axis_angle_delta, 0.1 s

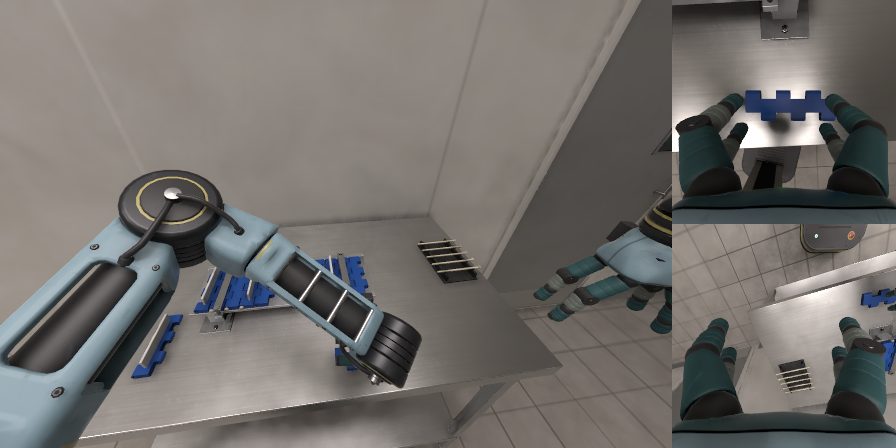R 403 -350 278, 0 0 -100, 0 100 0, 112, tips 19 -66 131, 19 66 131, -19 66 131, -19 -66 131. L 398 -14 78, 44 9 -89, 21 -98 0, 85, tips 19 51 131, 19 -50 131, -19 -51 131, -19 51 131. Base. Camera 141 11 573, 82 12 -56, 14 -99 0

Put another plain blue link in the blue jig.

right position: 0.0 0.0 0.0; rotation: -0.07 -1.00 -0.07 0.1
left position: 0.0 0.0 -0.7; rotation: -0.47 0.25 0.85 0.1; gripper: 8.4; thumb: 0.0 -0.1 0.0; index: 0.0 0.0 0.0; middle: 0.0 0.0 0.0; ring: 0.0 0.0 0.0
base: 0.0 0.0 0.0
